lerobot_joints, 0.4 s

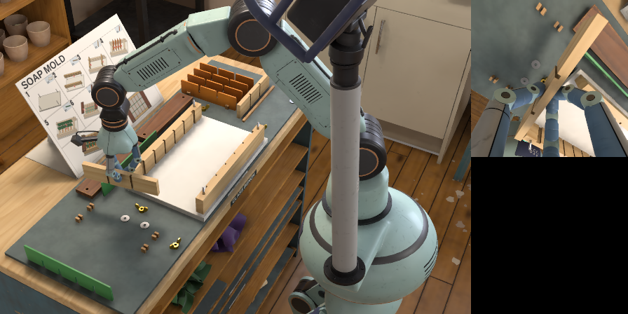R joints -25 28 90 -3 54 105, 482 228 137, 1 2 -100, 19 -98 -2, 7, tips 0 -15 147, 6 8 144, -6 8 144. Torso joints 280. Base. Camera -285 1069 1168, 35 -66 -66, -88 -48 1
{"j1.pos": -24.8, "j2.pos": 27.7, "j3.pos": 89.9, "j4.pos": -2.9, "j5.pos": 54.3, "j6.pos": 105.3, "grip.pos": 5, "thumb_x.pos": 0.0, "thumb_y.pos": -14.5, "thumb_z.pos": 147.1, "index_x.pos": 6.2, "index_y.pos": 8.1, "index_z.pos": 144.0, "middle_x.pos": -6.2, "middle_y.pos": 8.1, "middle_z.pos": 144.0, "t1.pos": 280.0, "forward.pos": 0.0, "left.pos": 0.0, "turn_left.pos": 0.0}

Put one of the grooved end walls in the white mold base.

{"j1.pos": -12.8, "j2.pos": 17.5, "j3.pos": 101.8, "j4.pos": 0.5, "j5.pos": 52.4, "j6.pos": 94.6, "grip.pos": 0, "thumb_x.pos": 0.0, "thumb_y.pos": 1.1, "thumb_z.pos": 139.3, "index_x.pos": -3.4, "index_y.pos": -1.7, "index_z.pos": 136.6, "middle_x.pos": 3.4, "middle_y.pos": -1.7, "middle_z.pos": 136.5, "t1.pos": 280.0, "forward.pos": 0.0, "left.pos": 0.1, "turn_left.pos": 0.0}
